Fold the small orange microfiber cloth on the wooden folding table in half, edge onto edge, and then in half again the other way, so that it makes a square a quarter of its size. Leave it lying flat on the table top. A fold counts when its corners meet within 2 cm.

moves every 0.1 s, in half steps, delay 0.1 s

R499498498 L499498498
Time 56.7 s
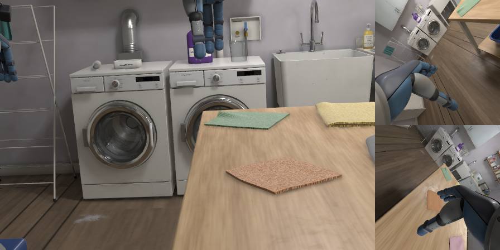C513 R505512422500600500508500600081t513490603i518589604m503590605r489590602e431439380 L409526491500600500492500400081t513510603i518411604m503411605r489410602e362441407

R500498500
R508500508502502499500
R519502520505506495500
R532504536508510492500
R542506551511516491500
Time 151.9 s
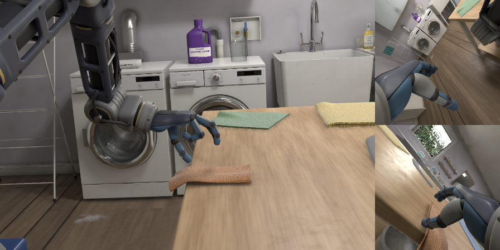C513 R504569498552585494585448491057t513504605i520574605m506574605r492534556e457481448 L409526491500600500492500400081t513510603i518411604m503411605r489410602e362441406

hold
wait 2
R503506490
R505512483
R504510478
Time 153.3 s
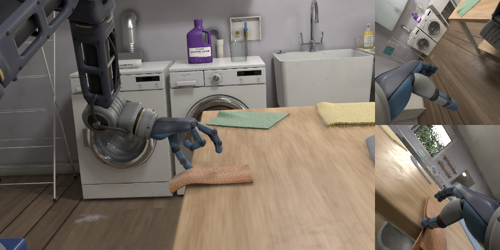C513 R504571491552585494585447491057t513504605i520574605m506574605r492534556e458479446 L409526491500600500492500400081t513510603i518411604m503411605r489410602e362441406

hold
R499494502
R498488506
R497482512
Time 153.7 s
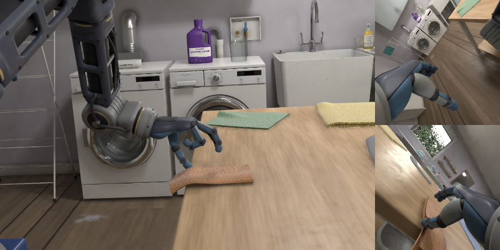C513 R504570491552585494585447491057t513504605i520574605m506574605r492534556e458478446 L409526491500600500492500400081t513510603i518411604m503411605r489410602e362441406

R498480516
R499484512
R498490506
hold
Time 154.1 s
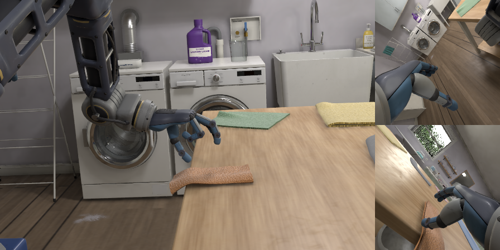C513 R504567494552585494585448491057t513504605i520574605m506574605r492534556e457477446 L409526491500600500492500400081t513510603i518411604m503411605r489410602e362441406

hold
hold
R495494495505512504500t500489500i500512500m500512500
R492490490510526509500t500485499i500515499m500515500e509502496
R491490487512532509500
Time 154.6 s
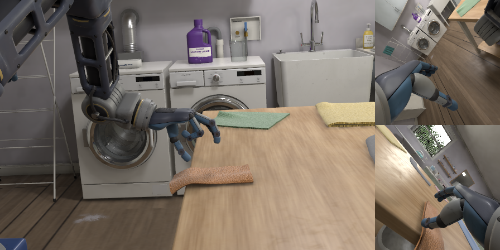C513 R503566494551586493585448487063t513502605i520577606m506577606r492534556e456477446 L409526491500600500492500400081t513510603i518411604m503411605r489410602e362441406

R494490486510532509500
R493490488509532511500
R493492488511532511500
R494494486512532509500
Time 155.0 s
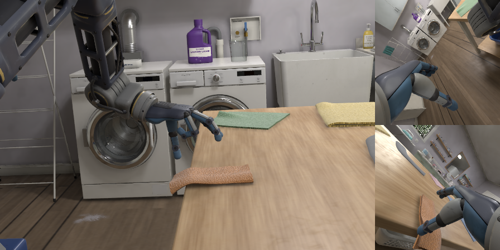C513 R502565491543590489582457464081t513490603i520589604m506589606r492534556e458478445 L409526491500600500492500400081t513510603i518411604m503411605r489410602e362441406

R495492486512532509500
R495494488510532509500
R495494488510532509500
R497496487511532511500
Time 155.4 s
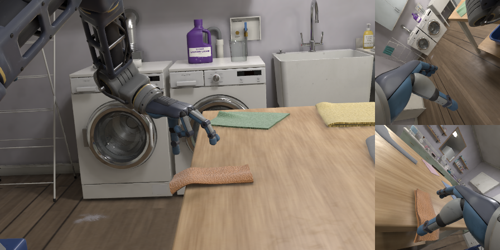C513 R500564489533594488574466442081t513490603i520589604m506589606r492534556e460478444 L409526491500600500492500400081t513510603i518411604m503411605r489410602e362441406

R499496487511532511500
R499498487512532509500
R499498489510532509500
R499500487509532511500
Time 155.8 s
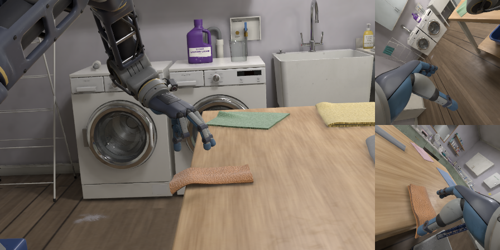C513 R499564487523597489560477423081t513490603i520589604m506589606r492534556e463479443 L409526491500600500492500400081t513510603i518411604m503411605r489410602e362441406

R499500489511532511500
R499500487512532509500
R499502487512532509500
R499502487512532509500
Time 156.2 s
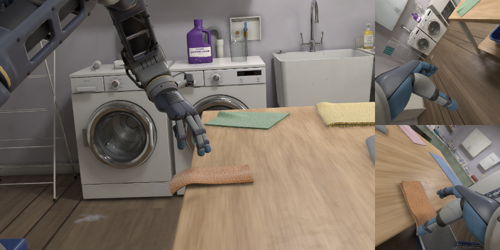C513 R499564485514599493541488410081t513490603i520589604m506589606r492534556e467480442 L409526491500600500492500400081t513510603i518411604m503411605r489410602e362441406

R501502490510532509500
R499504489509532511500
R499506489511532511500
R501506490512530509500
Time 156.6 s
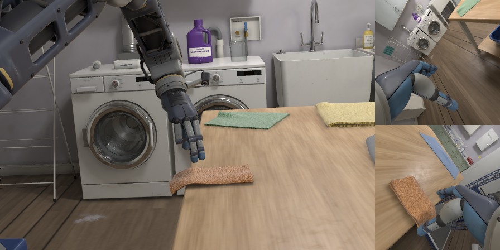C513 R499565483506600498519497402081t513490603i520589604m506589606r492534556e471481439 L409526491500600500492500400081t513510603i518411604m503411605r489410602e362441406

R501506490509526506500
R500504492505516505500
R499500496503508503500
hold
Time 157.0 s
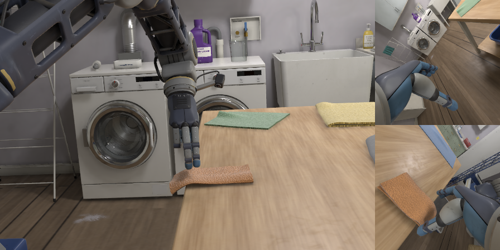C513 R499567481500600504501504400081t513490603i520589604m506589606r492534556e475482437 L409526491500600500492500400081t513510603i518411604m503411605r489410602e362441406

R499498498502502501500
hold
hold
hold
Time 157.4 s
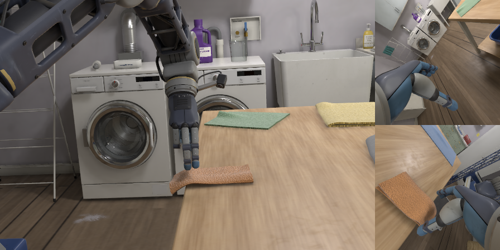C513 R499567481500600505499505400081t513490603i520589604m506589606r492534556e475482436 L409526491500600500492500400081t513510603i518411604m503411605r489410602e362441406

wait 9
R499526496
R500550492498500499500
R500544492
R499522498
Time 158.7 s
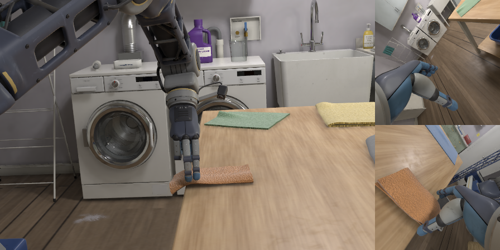C513 R499574480500600504499504400081t513490603i520589604m506589606r492534556e476484437 L409526491500600500492500400081t513510603i518411604m503411605r489410602e362441406

hold
R499500498
hold
hold
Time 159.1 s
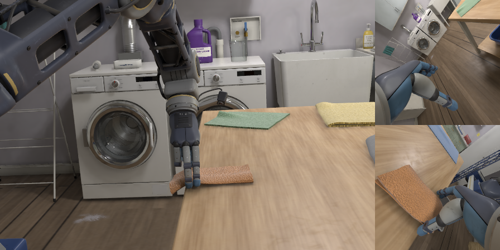C513 R499576480500600504499504400081t513490603i520589604m506589606r492534556e477486438 L409526491500600500492500400081t513510603i518411604m503411605r489410602e362441406

hold
Rt500509501i500494501m500495500
Rt500516501i500485501m500489500
Rt500515501m500489500
Rt500505500i500490500m500489500
Rt500504500m500495500
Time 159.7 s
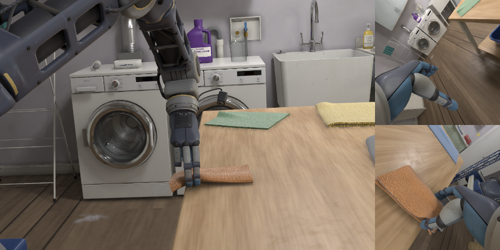C513 R499576480500600504499504400062t513503605i520576605m506580606r492534556e477486438 L409526491500600500492500400081t513510603i518411604m503411605r489410602e362441406

Rm500495500
Rt500510500i500497500r500500499
Rt501522497i499491499m500491498r500500497
Rt502530493i499485498m500487497
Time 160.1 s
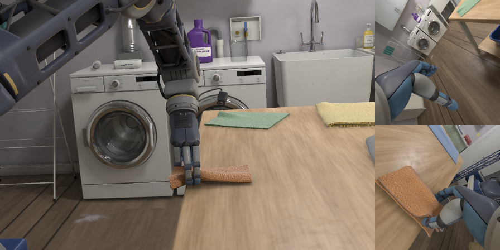C513 R499575480500600504499504400052t513508605i520572606m505573606r492534556e477486438 L409526491500600500492500400081t513510603i518411604m503411605r489410602e362441406

R500498500t501520496i499488499m500489498
Rt500507499m500493500r500500498
Rt499497502i500497500r500500498
Rt499495502r500500498
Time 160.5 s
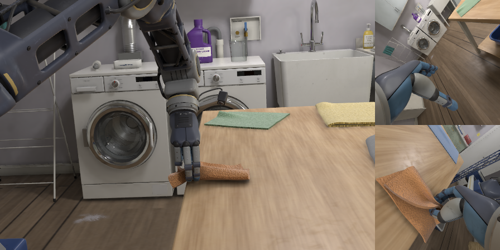C513 R499575480500600504499504400014t514533601i519558604m505560603r492534553e477486438 L409526491500600500492500400081t513510603i518411604m503411605r489410602e362441406

Rt499495502m500499501r500500498
Rt499496502i501500501m500500501
Rr500501499
R498498499t500498501r500501500
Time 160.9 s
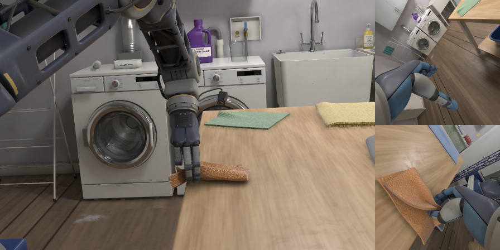C513 R499575480500600504499504400018t513527603i519557605m505559605r492534550e477486438 L409526491500600500492500400081t513510603i518411604m503411605r489410602e362441406

Ri500499500r500500502
Rm500499500
Rt500499500r500499502
Rr500500502
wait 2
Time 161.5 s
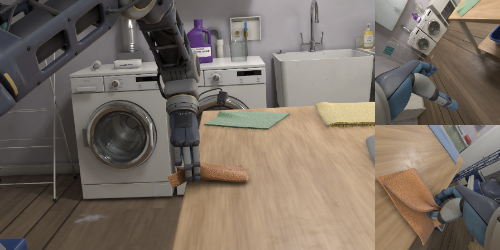C513 R499576481500600504499504400020t513524604i520557605m505558605r492534553e477486438 L409526491500600500492500400081t513510603i518411604m503411605r489410602e362441406

Rt500497501i500503501m500503501r500500501
Rt500484502i500514502m500514502r500499501
Rt500471500i500527500m500526501r500499502
Rt500470498i500528498m500527499
Rt500479497r500500501
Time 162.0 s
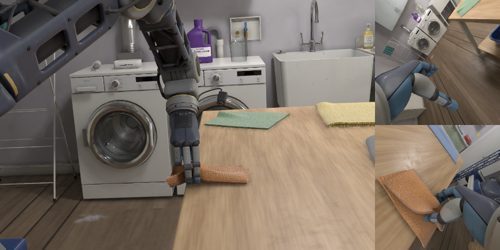C513 R499576481500600504499504400049t512510606i520571607m506572607r492534554e477486438 L409526491500600500492500400081t513510603i518411604m503411605r489410602e362441406

hold
hold
hold
hold
hold
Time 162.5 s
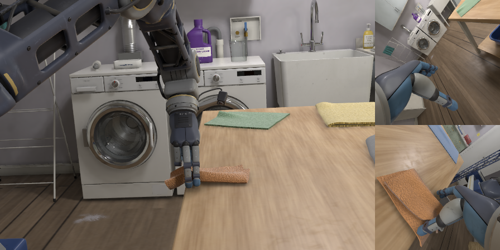C513 R499576481500600504499504400081t512489603i520589604m506590605r492533555e477486438 L409526491500600500492500400081t513510603i518411604m503411605r489410602e362441406

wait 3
R500498500
hold
hold
R498496499
hold
R500492500
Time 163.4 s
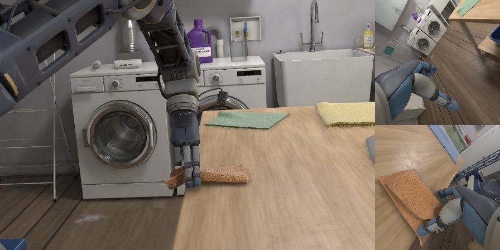C513 R499575481500600504499504400081t512489603i520589604m506590605r492533555e477486438 L409526491500600500492500400081t513510603i518411604m503411605r489410602e362441406

R502486501
R504476499
R508464500
R510456501
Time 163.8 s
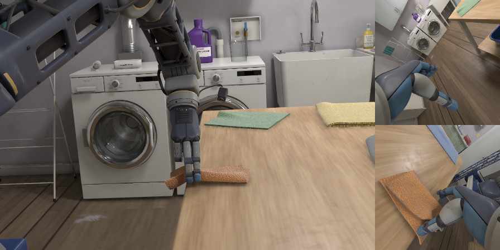C513 R499573481500600504499504400081t512489603i520589604m506590605r492533555e476485438 L409526491500600500492500400081t513510603i518411604m503411605r489410602e362441406

R511456499
R509464498
R504476499
R502488499
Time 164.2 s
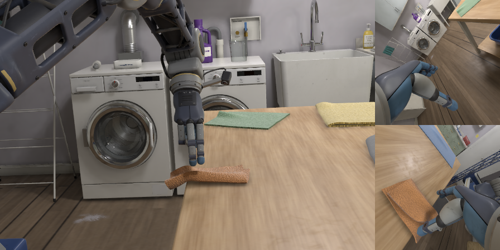C513 R501565482500600504499504400081t512489603i520589604m506590605r492533555e476482436 L409526491500600500492500400081t513510603i518411604m503411605r489410602e362441406

R501494498
hold
hold
hold
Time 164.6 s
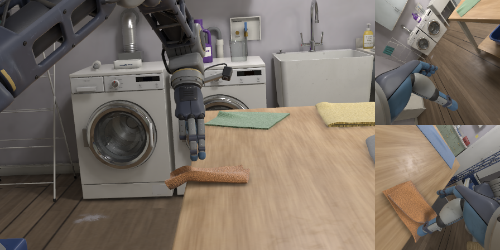C513 R502563482500600504499504400081t512489603i520589604m506590605r492533555e475482436 L409526491500600500492500400081t513510603i518411604m503411605r489410602e362441406

R490516497487506501500
R484534498475512501500
R484542500470514502500
R487536501472512503500
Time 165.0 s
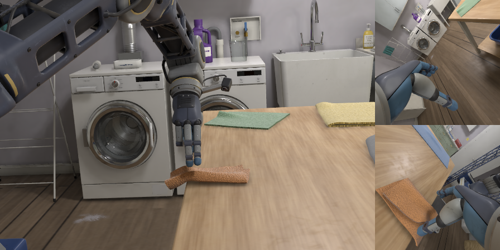C513 R500568481499600493493493401081t512489603i520589604m506590605r492533555e475487440 L409526491500600500492500400081t513510603i518411604m503411605r489410602e362441406

R494532500481508501500
R498526499
R501514498
R499504498
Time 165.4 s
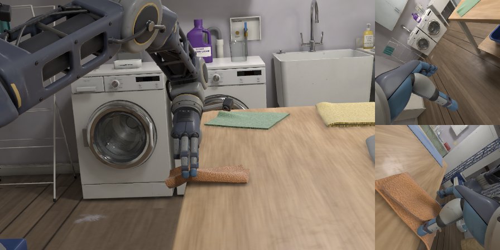C513 R499574481498598482488481402081t512489603i520589604m506590605r492533555e475499447 L409526491500600500492500400081t513510603i518411604m503411605r489410602e362441406

hold
hold
Ri498499500m498493500
Ri498496501m498485501
Ri499485503m498485500
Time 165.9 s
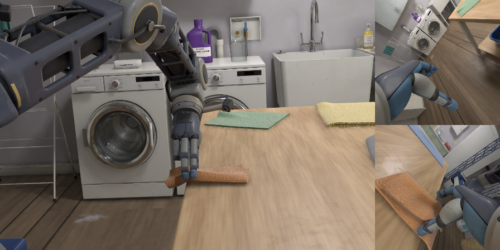C513 R499575481498598482488482402081t512489603i520589604m505588605r492533555e475499447 L409526491500600500492500400081t513510603i518411604m503411605r489410602e362441406

Ri500485503m499487500
Ri500485502m500488500
Ri499488500m500490500
Ri499491500m500490500
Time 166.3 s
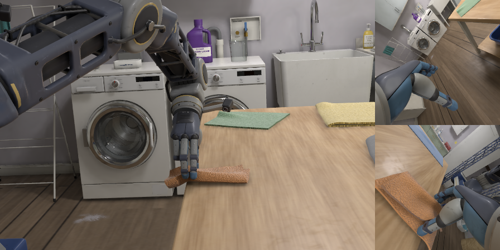C513 R499575481498598482488482402069t513489603i518573608m503570605r492533555e475499447 L409526491500600500492500400081t513510603i518411604m503411605r489410602e362441406

Ri500493499m500491500
Ri500494499m500494500
hold
Ri500496498
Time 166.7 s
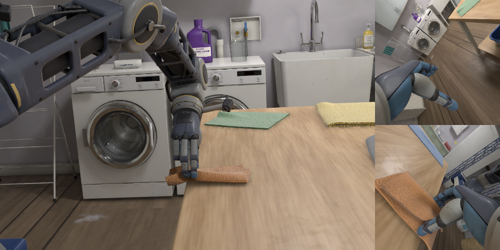C513 R499575481498598482488482402058t513489603i518562607m503559605r492533555e475499447 L409526491500600500492500400081t513510603i518411604m503411605r489410602e362441406

Ri500497499
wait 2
Ri500494500m500494500
Ri500493500m500492500
Ri500493500m500492500
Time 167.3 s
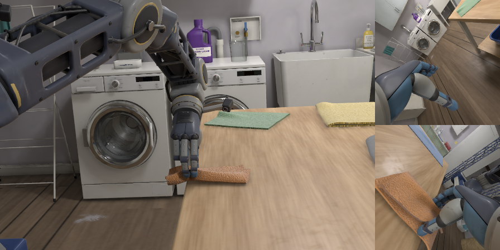C513 R499575481498598482488482402053t513489603i518555606m503555606r492533555e475499447 L409526491500600500492500400081t513510603i518411604m503411605r489410602e362441406

Ri500494500m500495500
hold
hold
hold
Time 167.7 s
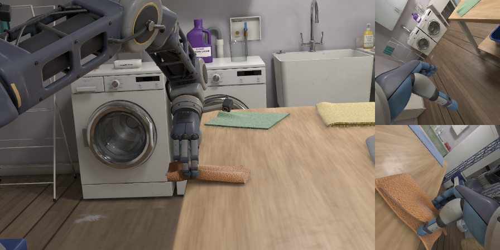C513 R499575481498598482488482402047t513489603i518548606m503549606r492533555e475499447 L409526491500600500492500400081t513510603i518411604m503411605r489410602e362441406

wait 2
Rt500515501i502531498m502526500
Rt500518501i502536497
R499500496t500518500i502525498
Rt501512499m501510499
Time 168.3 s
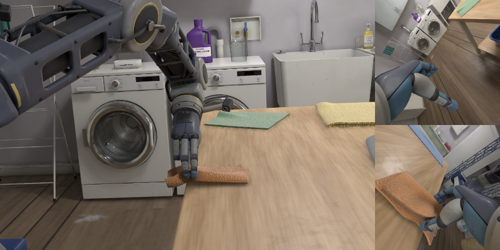C513 R499575481498598482488482402059t512502604i520577605m505571606r492533555e475499447 L409526491500600500492500400081t513510603i518411604m503411605r489410602e362441406

Rt501506499i500499501
R501498498t501502500i500498501
Rt500498501
Rt500496501
Rt500495501
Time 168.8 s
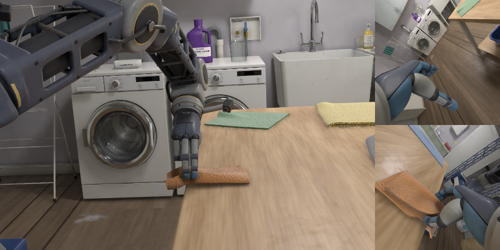C513 R499575481498598482488482402056t513509604i520578605m505577605r492533555e475499447 L409526491500600500492500400081t513510603i518411604m503411605r489410602e362441406

Rt500495501
Rt500495501
Rt500495500
Rt500495500
Rt500495499
Rt500495499
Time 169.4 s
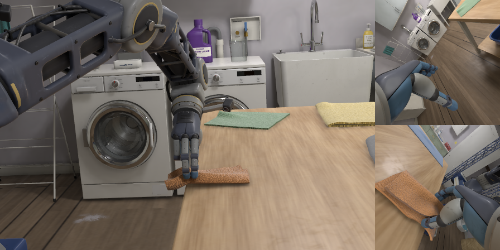C513 R499574481498598482488482402062t512503605i520578605m505577605r492533555e475499447 L409526491500600500492500400081t513510603i518411604m503411605r489410602e362441406

R499498498
R499496498
R499494498t501498500
R498482499500492500500
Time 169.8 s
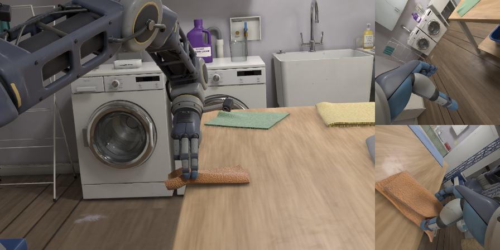C513 R499574481498598482488482402065t512500604i520578605m505577605r492533555e475499447 L409526491500600500492500400081t513510603i518411604m503411605r489410602e362441406

R498462501498480499500t501500500
R496446501499472498500t500502500
R493444502499468498500
R493458502497466497500
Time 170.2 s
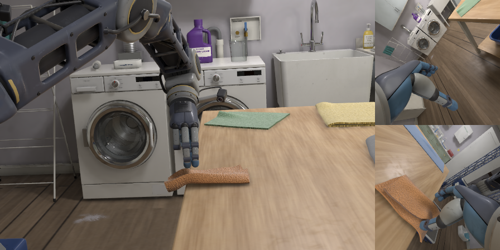C513 R499568481500598481500481402066t513499604i520578605m505577605r492533555e473493446 L409526491500600500492500400081t513510603i518411604m503411605r489410602e362441406

R493480502495464496500
R493494502493464496500t500501500
R491498502493464494500
R491498502493464494500
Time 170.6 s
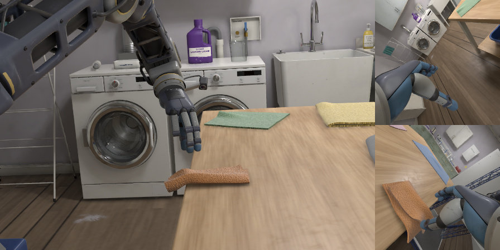C513 R498562482508597479525477406064t513501604i520578605m505577605r492533555e468487445 L409526491500600500492500400081t513510603i518411604m503411605r489410602e362441406

R492498500495464495500
R489498501495464495500
R489500501493464494500
R490500499493464494500
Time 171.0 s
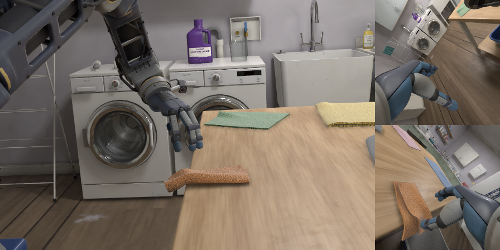C513 R496562483518596478548472417064t513501604i520578605m505577605r492533555e464482445 L409526491500600500492500400081t513510603i518411604m503411605r489410602e362441406

R490500499495466495500
R489500501495464496500
R490500499493464496500
R488500499493464494500
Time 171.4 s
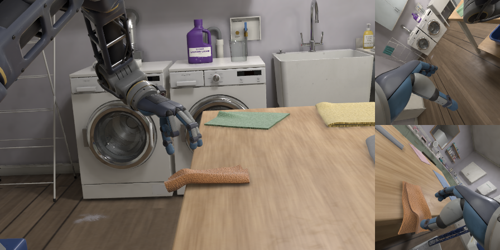C513 R494563483527594479567466434064t513501604i520578605m505577605r492533555e460478444 L409526491500600500492500400081t513510603i518411604m503411605r489410602e362441406

R488500499495464495500
R488500499495464495500
R488500499493464494500e494486492
R488502499493464494500
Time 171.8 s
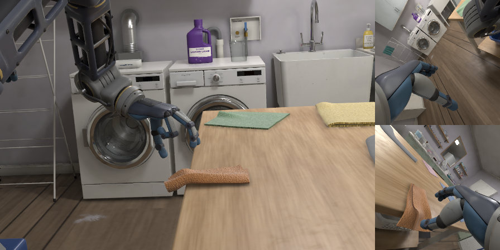C513 R492563483536592484581461455064t513501604i520578605m505577605r492533555e457474442 L409526491500600500492500400081t513510603i518411604m503411605r489410602e362441406

R490502497495466495500
R486502498494470490500
R484506498495480480500
R482510499495488472500
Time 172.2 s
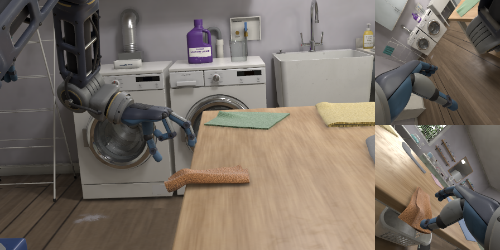C513 R490564484544589489587455479064t513501604i520578605m505577605r492533555e455471441 L409526491500600500492500400081t513510603i518411604m503411605r489410602e362441407

R479516501496490470500
R477520500496490470500
R478522498496490470500
R482524499496490470500
